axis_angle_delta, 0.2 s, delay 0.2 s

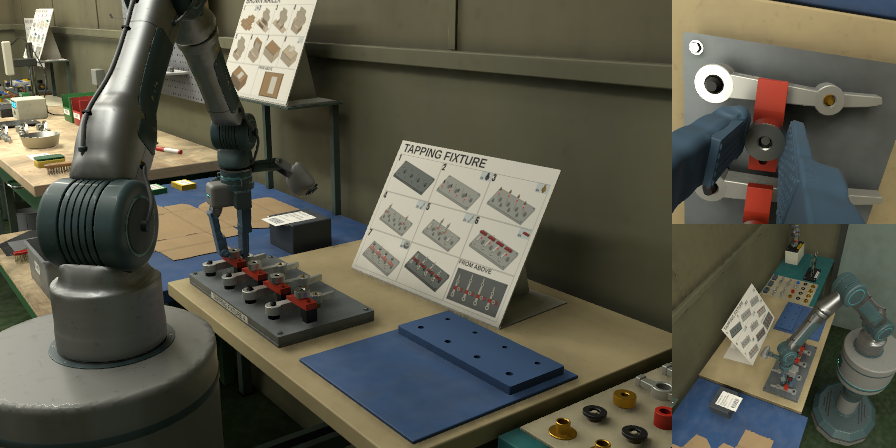R 447 326 66, 0 1 -100, 97 -25 0, 26. Base. Camera -344 -984 560, 60 75 -28, 78 -63 -3

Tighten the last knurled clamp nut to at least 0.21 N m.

position: -0.3 -0.6 0.0; rotation: -0.03 0.01 -1.00 24.4; gripper: 4.1
base: 0.0 0.0 0.0
